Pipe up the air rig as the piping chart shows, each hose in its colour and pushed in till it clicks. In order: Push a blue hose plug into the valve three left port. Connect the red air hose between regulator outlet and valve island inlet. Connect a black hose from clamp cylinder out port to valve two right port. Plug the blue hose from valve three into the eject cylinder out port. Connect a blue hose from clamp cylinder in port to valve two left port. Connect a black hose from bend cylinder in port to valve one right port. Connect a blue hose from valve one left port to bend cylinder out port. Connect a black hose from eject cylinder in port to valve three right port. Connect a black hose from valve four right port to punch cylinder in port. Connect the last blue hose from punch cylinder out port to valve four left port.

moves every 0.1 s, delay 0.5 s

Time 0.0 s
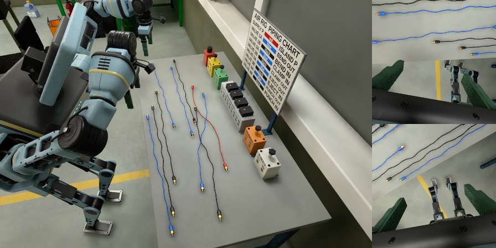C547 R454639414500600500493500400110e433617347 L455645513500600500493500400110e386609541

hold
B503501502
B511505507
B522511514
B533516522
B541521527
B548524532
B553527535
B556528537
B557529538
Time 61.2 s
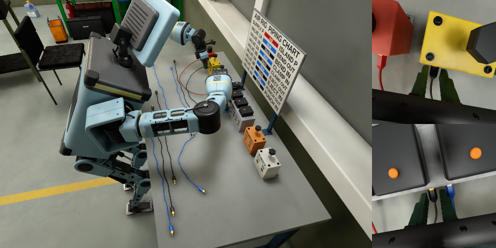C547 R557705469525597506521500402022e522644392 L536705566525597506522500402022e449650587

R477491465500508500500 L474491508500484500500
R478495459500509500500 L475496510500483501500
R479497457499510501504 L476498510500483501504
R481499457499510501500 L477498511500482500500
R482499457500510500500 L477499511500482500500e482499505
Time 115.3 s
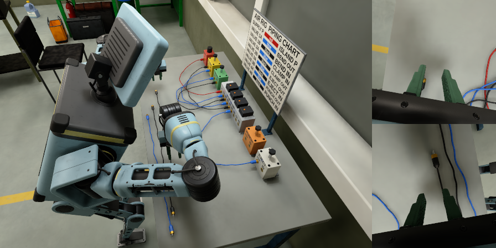C547 R491699381505597475402500481032e513637322 L460699521495596526598500521032e393654538

B497493500
hold
hold
hold
hold
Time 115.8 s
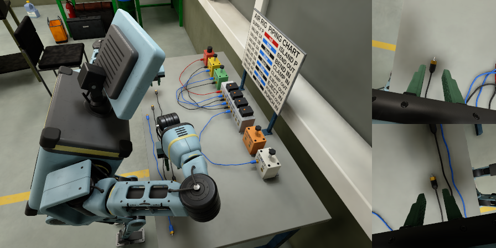C547 R490699370505597475402500481032e512637312 L459699510495596526598500521032e392654528

hold
R501505497500499500503 L500505501
R501511495500498500496 L500512502
R502517495500498500500 L501517502
R502521495500498500500 L501520502
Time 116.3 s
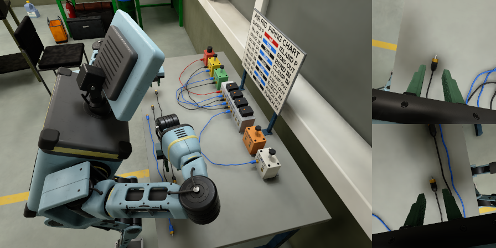C547 R490699370505597475402500481032e512637311 L459699509495596526598500521032e392654527

R501523496500498500500 L501521502
R501521498 L501521501
R500517499 L501518500
R500513500 L500513500
R500507500 L499507500
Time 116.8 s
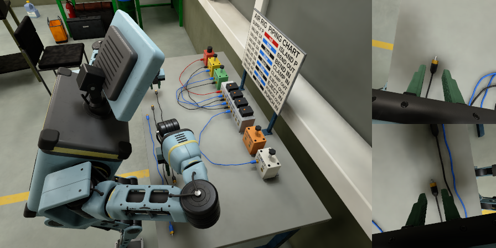C547 R491707367506597475402500478028e513641309 L459707510494596526598500521032e391655527

hold
hold
R500500500500500500472 L500499500500500500468
hold
hold
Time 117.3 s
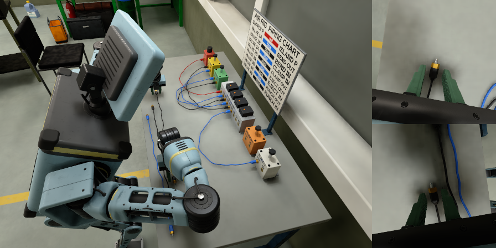C547 R491714367506597475403500478028e513647309 L459714510494596526598500521032e391656527

hold
hold
hold
R500493501500499500500 L501493499500502500500
R500485502500497500500 L501484498500504500500
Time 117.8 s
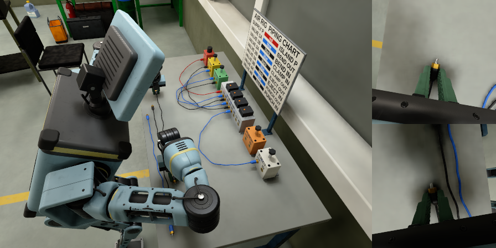C547 R491714367506597475403500478014e513647309 L459714510495596526598500521014e391656527

R500477503500494500500e498483501 L502474497500506500500e499498500
R502471503500492500500e497480500 L505467495500509500500e504496501
R510467504500489500500e496480496 L514465492500512500500
R519465504500487500500 L524466490500513501500
R527469503500487500500 L532471489500513501500
R533474502500487500500 L536475487500513500500
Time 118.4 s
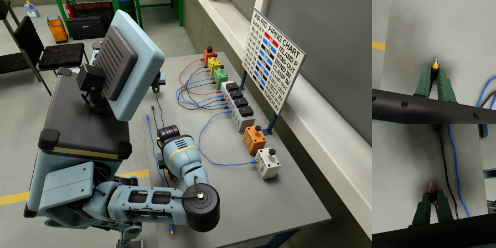C547 R491708368507597475404500473014e513642309 L460707509496596526599500516014e391655527

R537479501499487500500e494483491 L539480486500512500500e541490498
R538481500500488500500e493481493 L541484485500512500500
R539483501500487499500e496491493 L542487484500512500500
R540487501500486499500e498499495 L542489483500513499500
R541491501500485500500e499501497 L541491482500514499500
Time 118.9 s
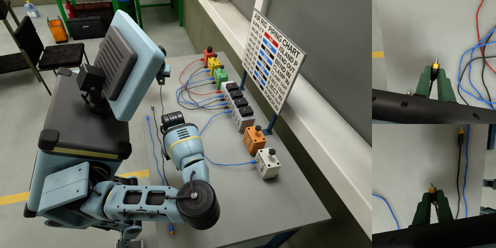C547 R504690369513597478414500449014e511634306 L475689503503597526599500489014e407652527

R542492501500485500500 L541492481500514499500
R542493501500484499500 L541494480500514499500e535492485
R542495502500484499500 L541496480500514500500e534493484
R543496503500484499500 L541496480500513500500e534494482
R542498503500484500500 L541497479500513499500
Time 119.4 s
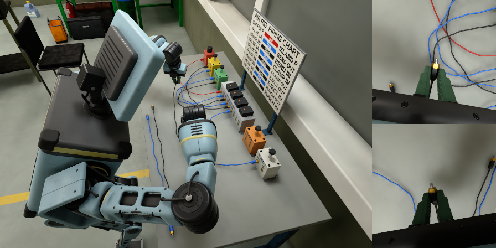C547 R524683370517597481428499430014e509630303 L496683495508597524595500468014e429648523

R540498503500484500500 L541497478500514499500
R536498502501484499500 L541498476500514500500
R531499502501484499500 L541498475500515499500
R526501503500484499500 L539499474500517499500
R519503503500484499500 L533500475500517499500
